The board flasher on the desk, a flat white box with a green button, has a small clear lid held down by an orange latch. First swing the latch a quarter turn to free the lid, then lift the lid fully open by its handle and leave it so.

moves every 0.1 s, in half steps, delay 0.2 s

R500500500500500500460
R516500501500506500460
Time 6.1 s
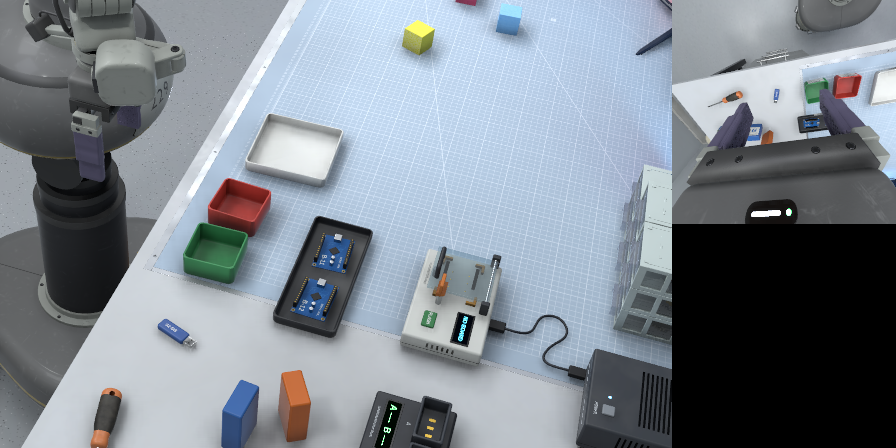C544 R451714497500600500528500596094e429610565

R541500501499516499460
R583502500500534497500
R627506498499552496460
R660512496499566496470
R677518495497574494500
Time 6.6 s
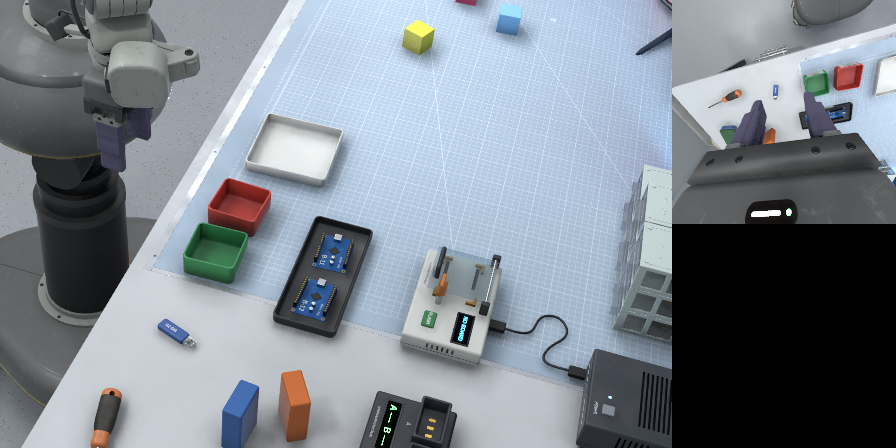C544 R463714497501600500545500589026e433611564

R682524498496576496500
R682528498494578494500
R682534498493578496500
R681538497493578496500
R681544497493578496500
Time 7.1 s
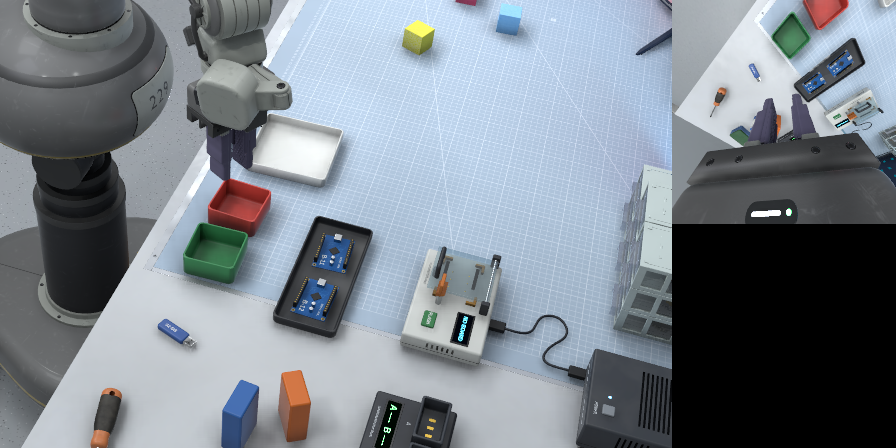C544 R494718496502600497579500561024e451618558

R678550497493576496500
R677556498493576496500
R674562495493576499500
R670570497493578499500
R665580496492578500500
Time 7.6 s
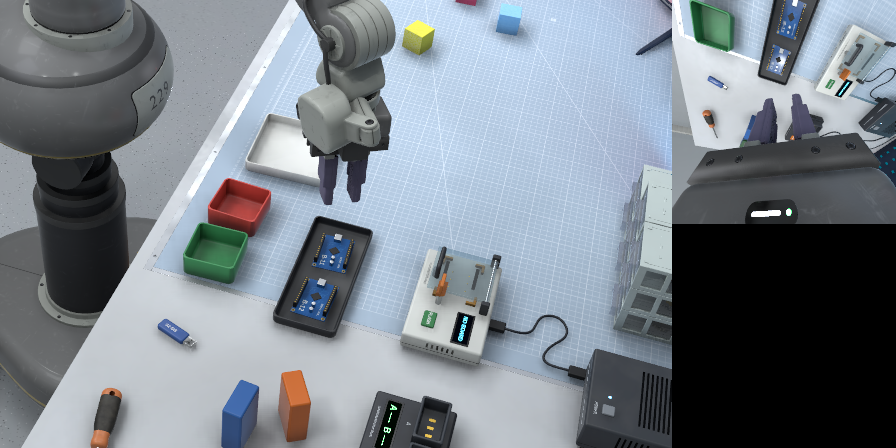C544 R531729495500600492600500509024e474634556

R647586497492566500500
R623588499493548499500
R589580500496528499500
R558566500
R532546498
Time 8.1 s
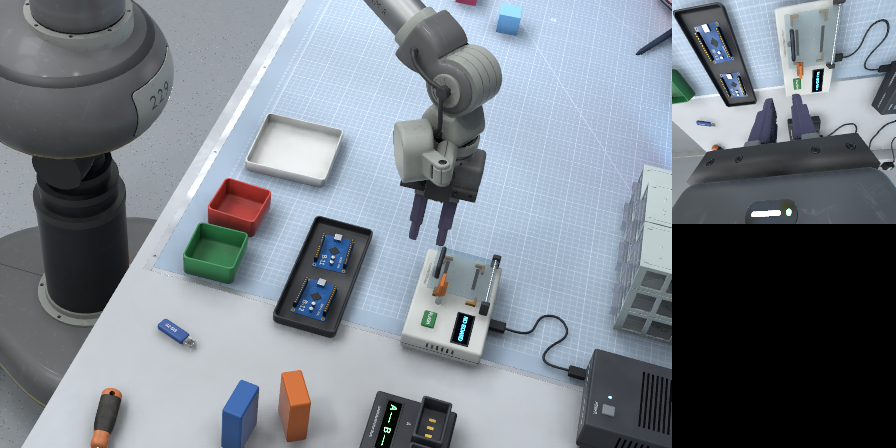C544 R556744495496599489596501473024e494664554

hold
hold
hold
hold
hold
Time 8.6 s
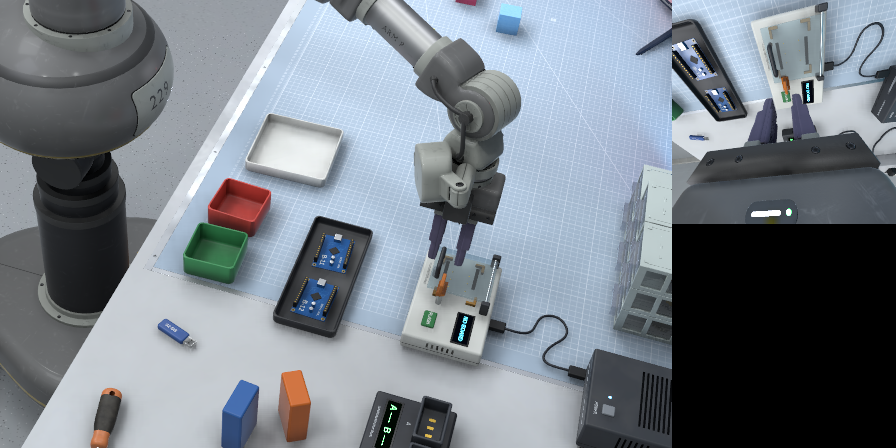C544 R559749495497599488596500472024e496672553

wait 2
R501530496
R504558493
R504574490
R503570491
R500552494
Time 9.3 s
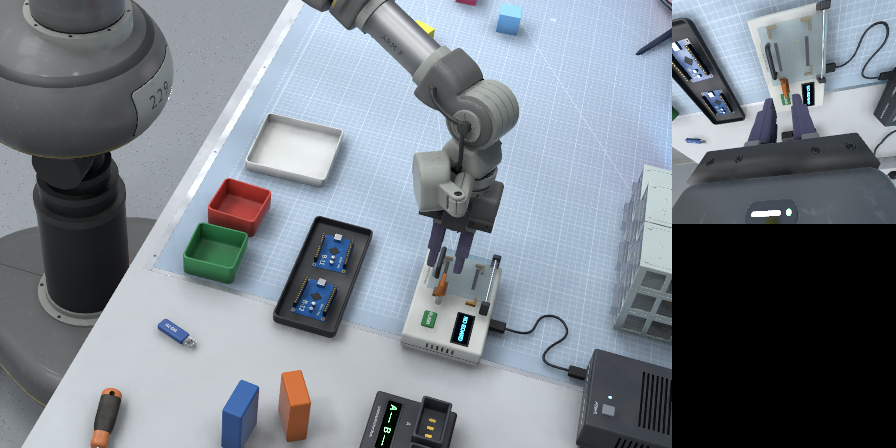C544 R559755494496599488596500472024e497678552

R499536496
R500520497
hold
hold
hold
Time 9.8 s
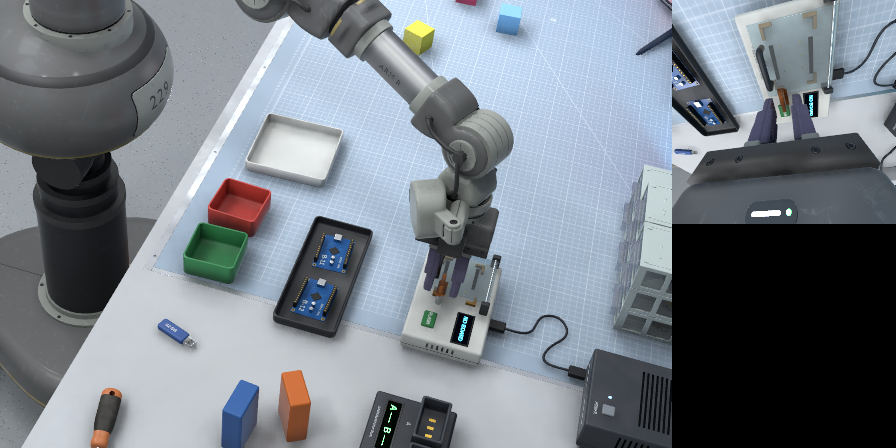C544 R559763493496599488596500472024e497684551

hold
R499500501500500500482
hold
hold
hold
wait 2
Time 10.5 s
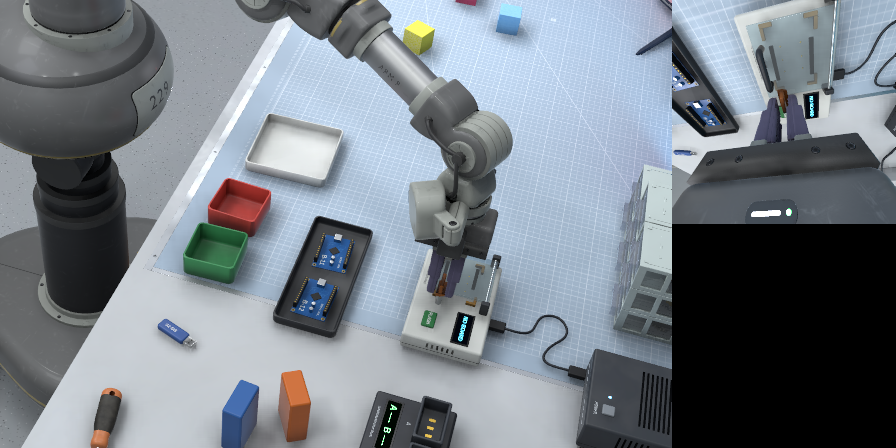C544 R559763493497599488596500472005e497683551

R499500499500486500500
R499500499500458500500
R499500499500422500500
R500500500500388500500
R500500500500366500500
R500500500500354500500
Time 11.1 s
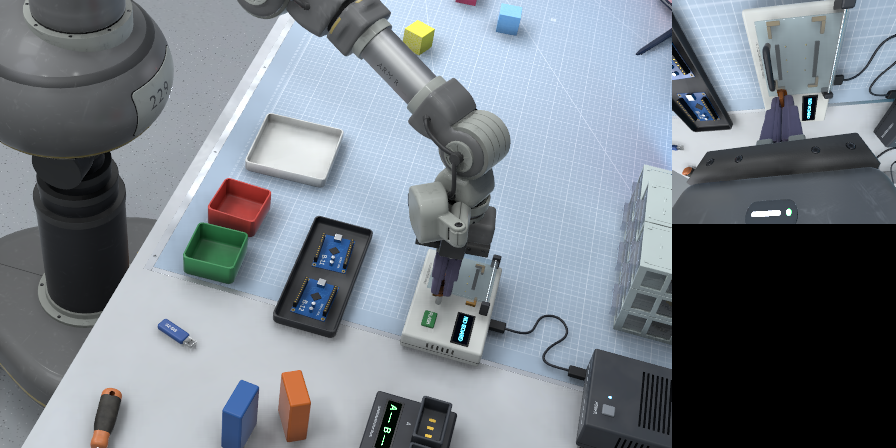C544 R559763493499599488600500495005e496679551

R500500500500352500500
R500500500500356500500
R500498500500372500500
R500498500500396500500
R500498500500428500500
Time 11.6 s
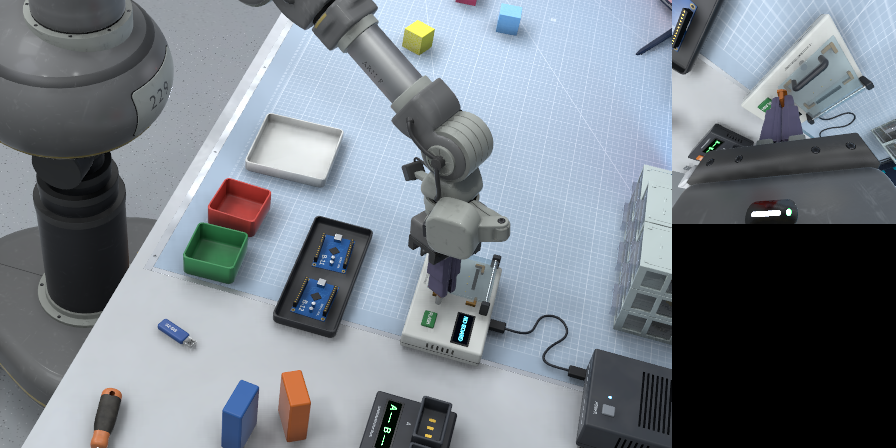C544 R559763493510599493557500582005e491674545

hold
R500498500501482499500
hold
hold
hold
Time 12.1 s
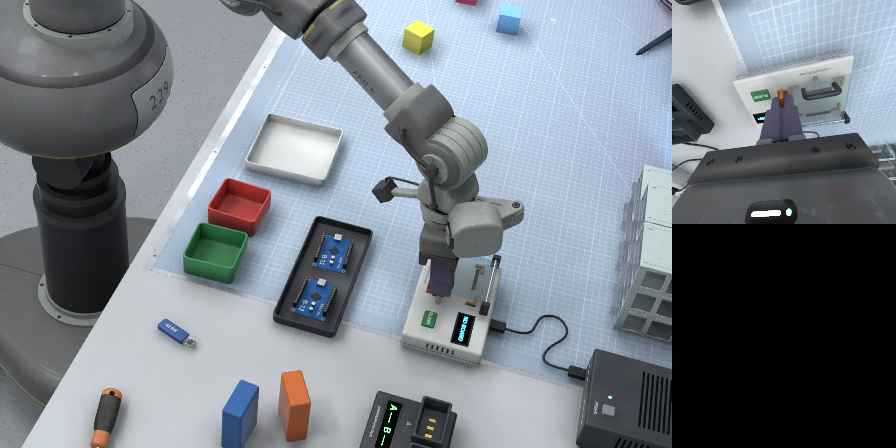C544 R559763493511599496529500596005e489675543

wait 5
R499496501499500499515
hold
hold
R500498500500500500500
R500498500
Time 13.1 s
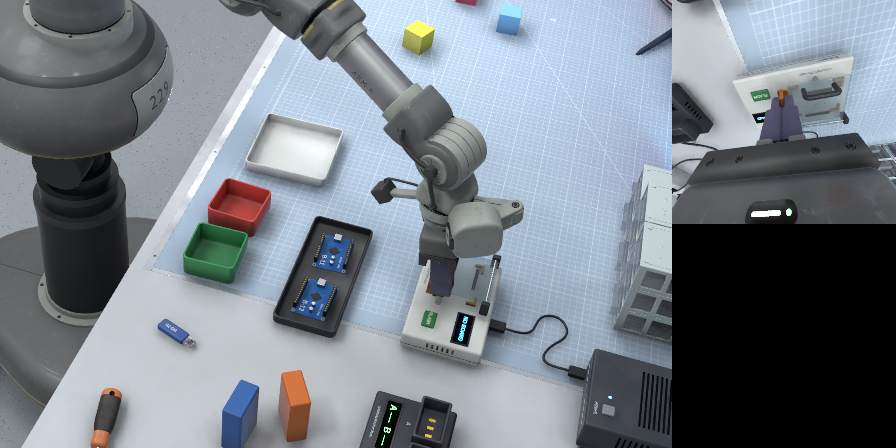C544 R559763493512599496529500596005e489675543

hold
R499490501
R496472501
R496458504501508499500
R494454509506524494500
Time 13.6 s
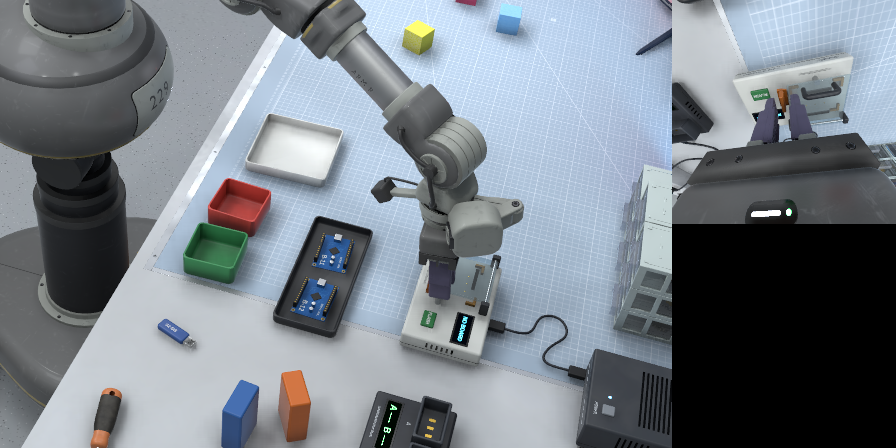C544 R559762493512599497529500596020e489674543

R493462519512556487500
R495472528521592478500
R495482537528622471500
R495490543533642468500
R497498544535648467500
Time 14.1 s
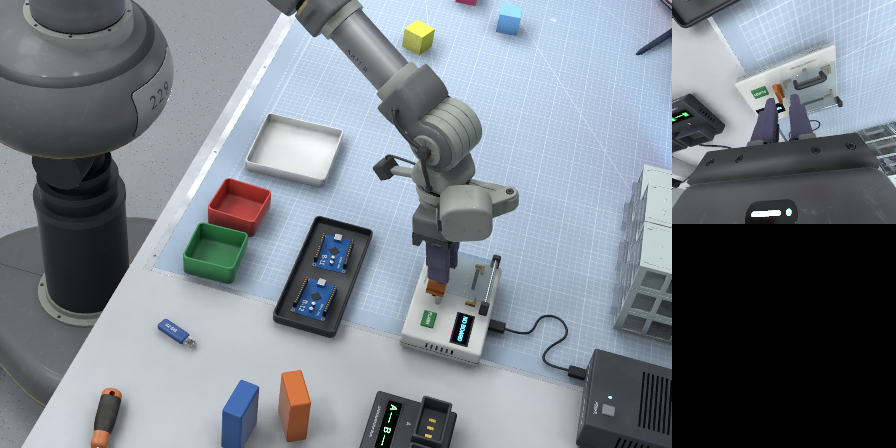C544 R558755497520598499562488577020e486662544

R497504544533648468500
R499510538531634471500
R503516531525612477500
R506524520518580484500
R511532508510546490500
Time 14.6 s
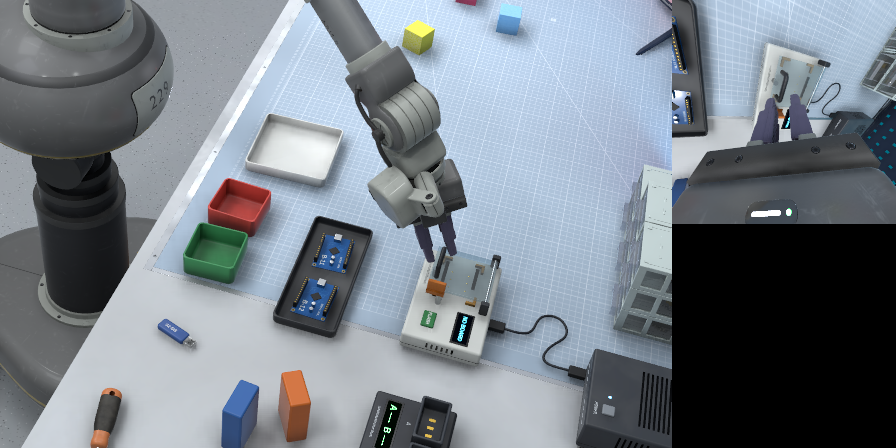C544 R558756504537593492593462494020e484650551

R514534503
R513530498
R510522498
R506512500500500500500
hold
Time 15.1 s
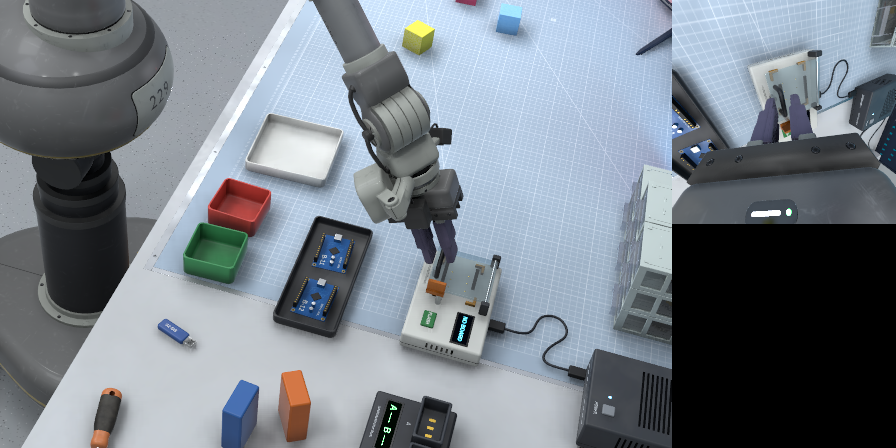C544 R560761505539591488588459474020e487653553

R500502500
hold
hold
R500500500500500500488
hold
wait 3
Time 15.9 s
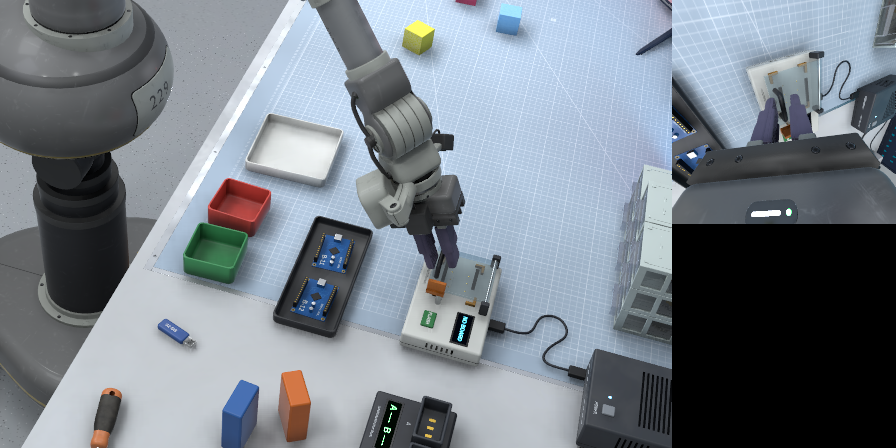C544 R561762505539591488588459474020e488654553

R500498500500500500497
hold
hold
R500496500
R501490499500500500509
R506482497
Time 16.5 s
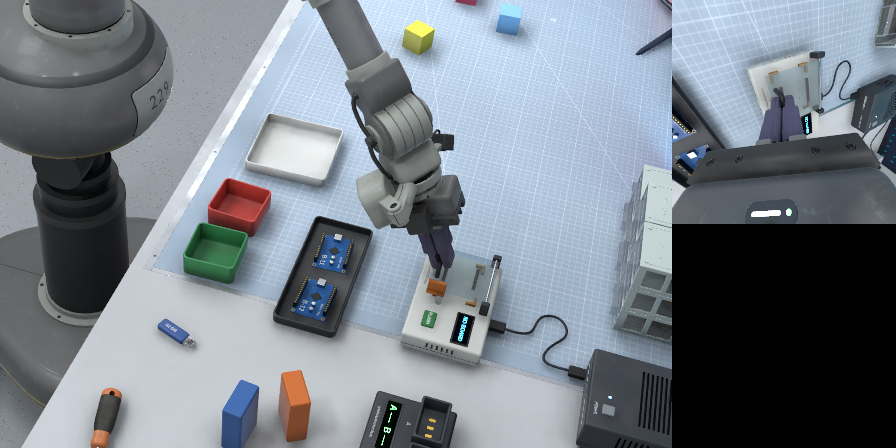C544 R561762505539591488588460474006e488654553

R511470497
R517462494
R524458492
R532456490
R539458488
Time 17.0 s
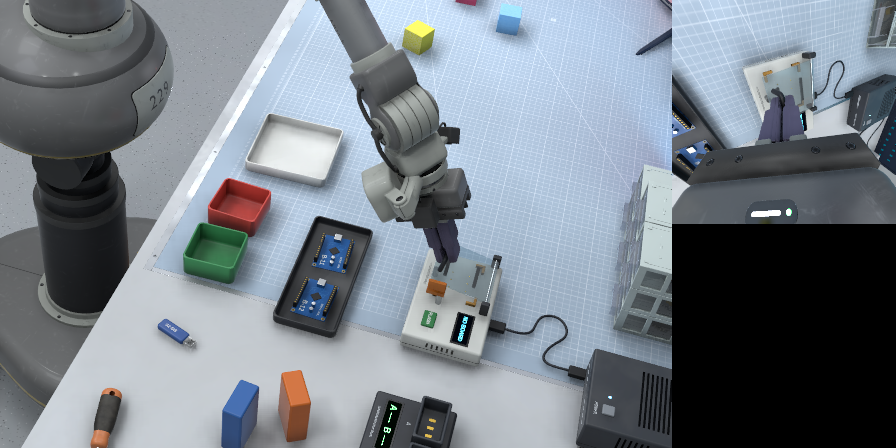C544 R563757505538592489588460474007e488653554

R546460486
R552468486
R553474485
R555482483
R553488485
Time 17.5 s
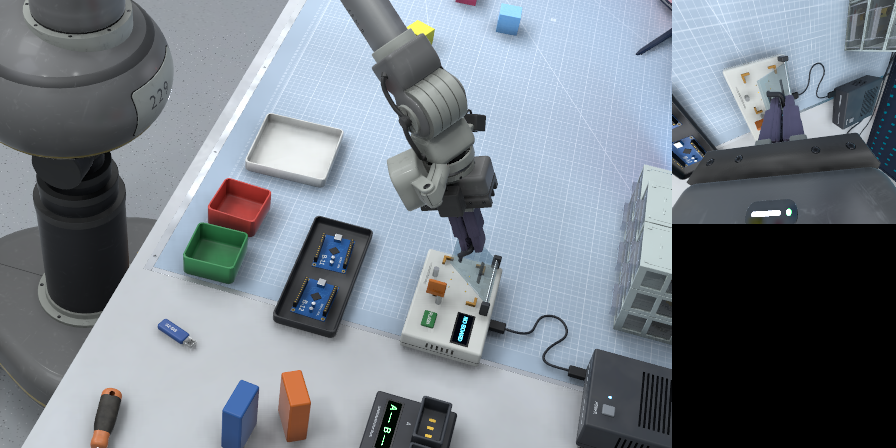C544 R572750502538592489588460474007e491656556

R548494485
R539498488
R532500490
R523502494
R514500497
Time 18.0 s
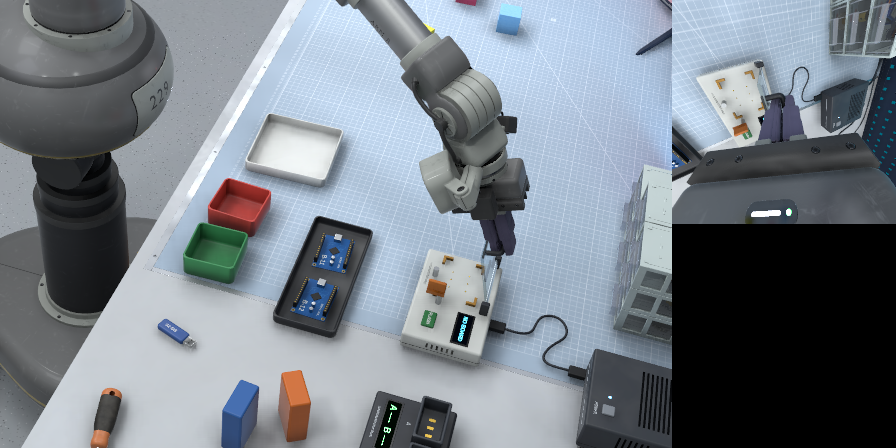C544 R581749499538592488588460474007e495665555

hold
R503500500
hold
hold
hold
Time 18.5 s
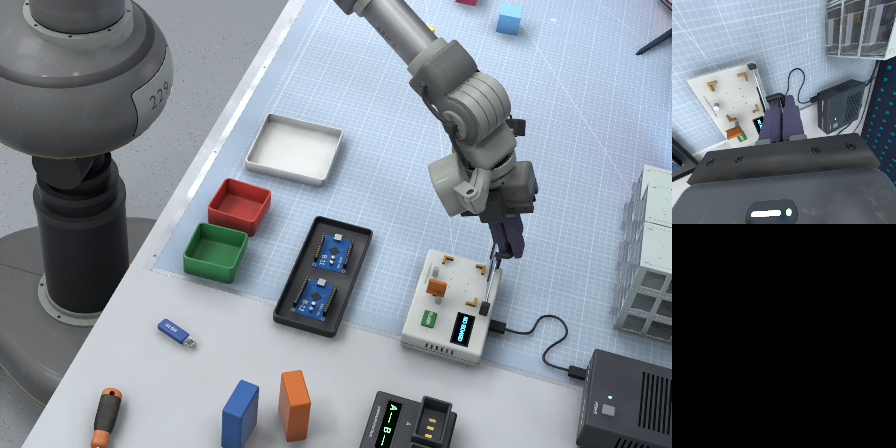C544 R582749499539591488588460474007e496668555

hold
R500500500500500500515
R499500501500500500507
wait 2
R500498500
hold
R500498500
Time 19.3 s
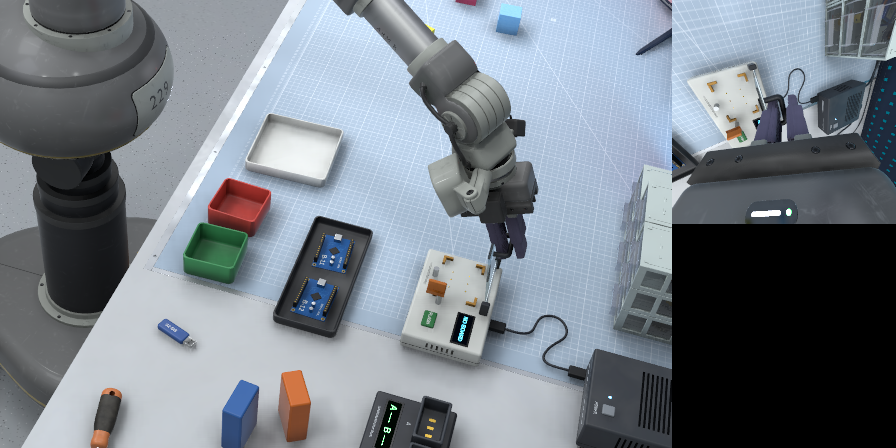C544 R582749499539591488588460474014e496668555

R500492500
R501486499
R499478501
R496474501500500497500
R500474500500500494500
R510480496497502492500
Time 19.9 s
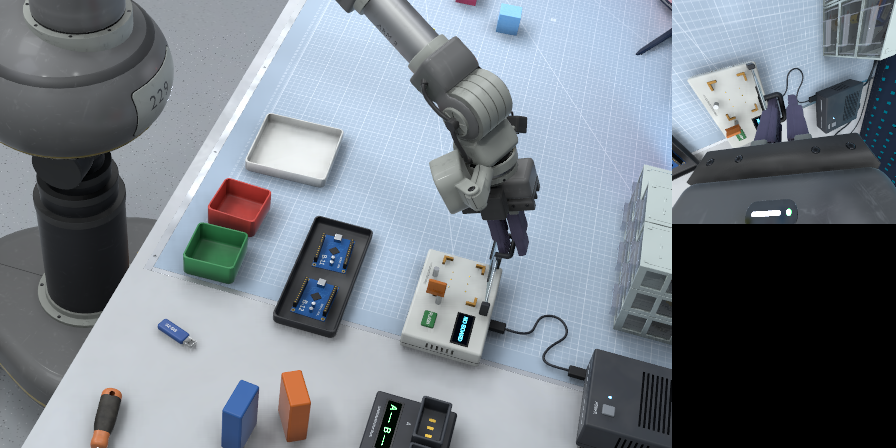C544 R582746499539591488587459474014e496666556

R522494491497502492500
R532506490
R538516489
R538518489
R531518491
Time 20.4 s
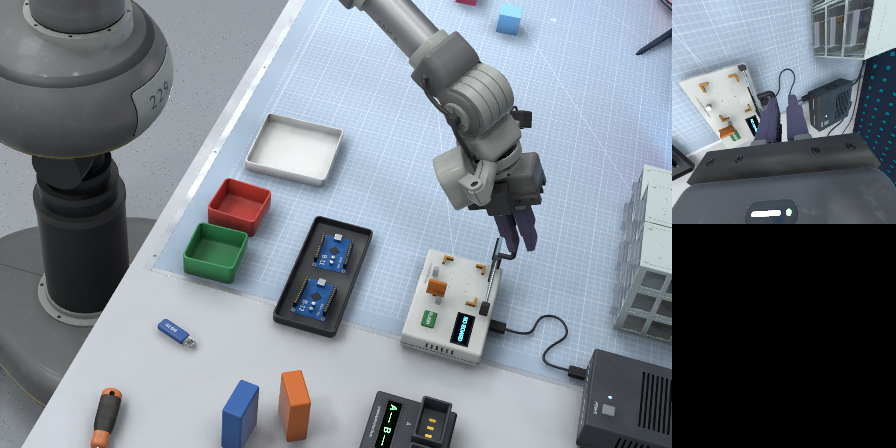C544 R586745498543589487585455474013e496669555

R520516494
R510506496
R501496499
R494486500
R487472504
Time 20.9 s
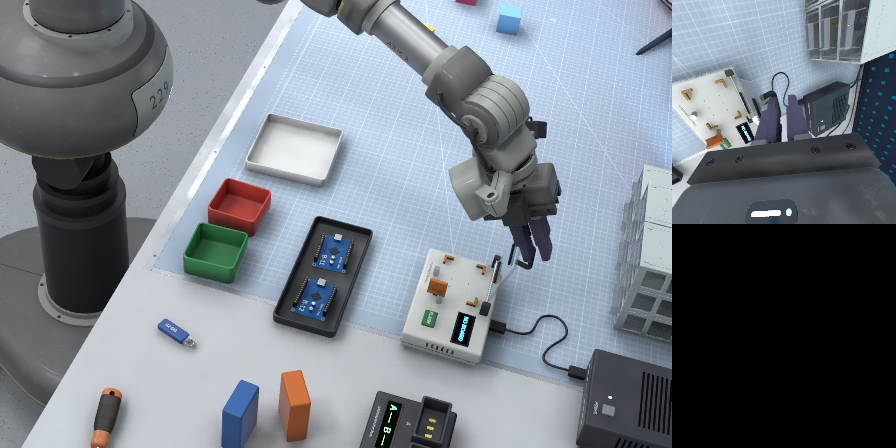C544 R590747497543589487585455474014e498678553

R480456506
R475446509
R479456507
R486472506
hold
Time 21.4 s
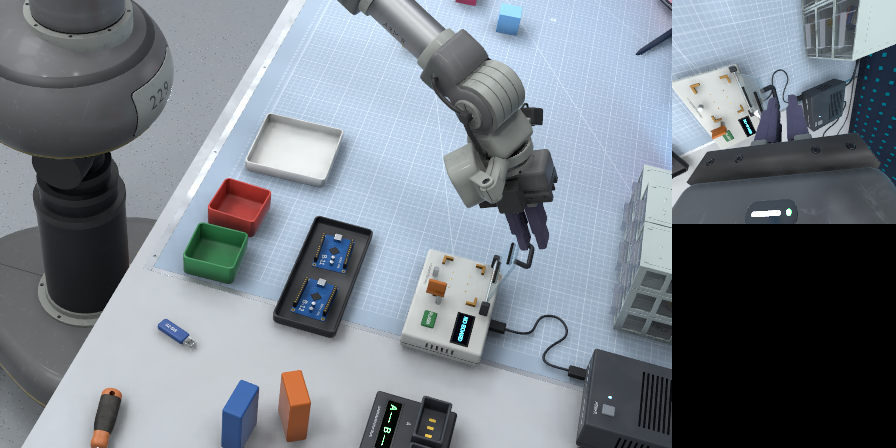C544 R586740497543589486585455474014e496667555

hold
hold
hold
R492474506500500500540
R479450513500500500540
R462426528500500500540
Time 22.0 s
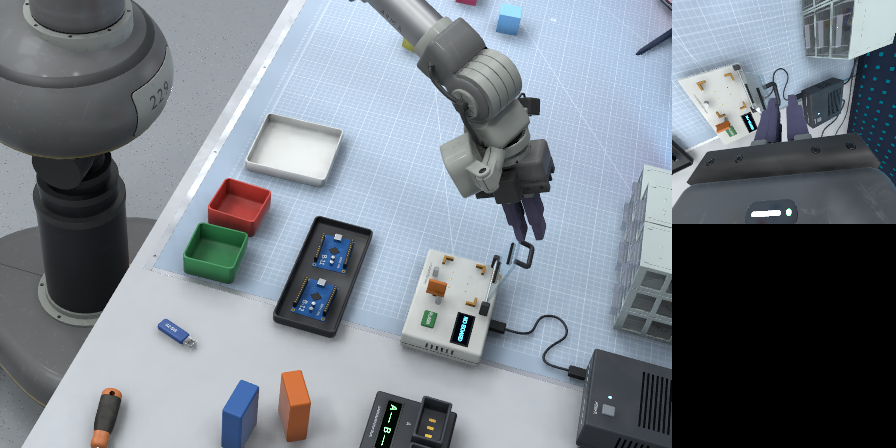C544 R586739498543589487585455474014e495665556

R447420538500500500540
R448432539501500501540
R455448532501500501540
R472470520501500501537
R485486510
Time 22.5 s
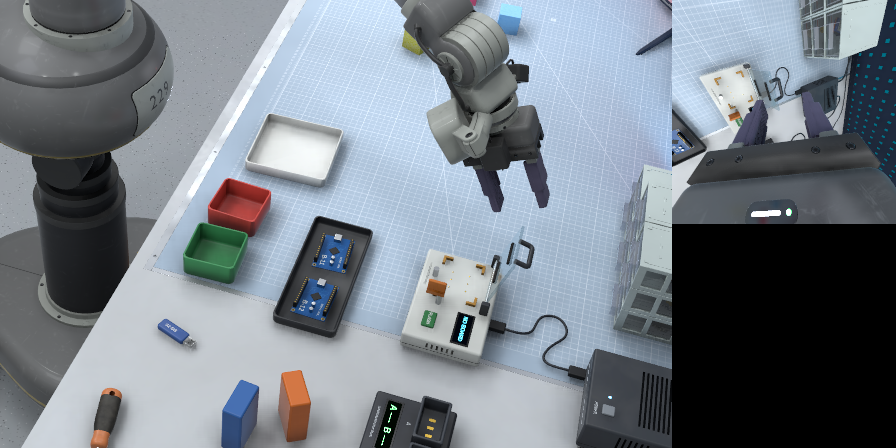C544 R578727503543589486585455474068e489647561

hold
hold
hold
hold
hold
